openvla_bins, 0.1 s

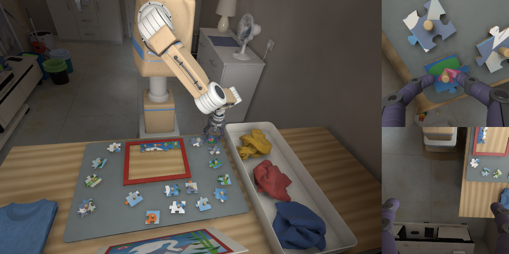R -405 -473 731, -10 73 68, 19 68 -71, 126, tips 0 -74 146, 0 74 147. L 122 60 1082, -10 73 67, -97 -21 8, 28, tips 0 23 146, 0 -22 146. Base. Camera 805, 10 -73 -68

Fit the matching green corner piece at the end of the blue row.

128 128 128 128 128 128 255 128 128 128 128 128 128 128 129 129 128 128 128 58 128 128 128 128 128 128 128 128 128
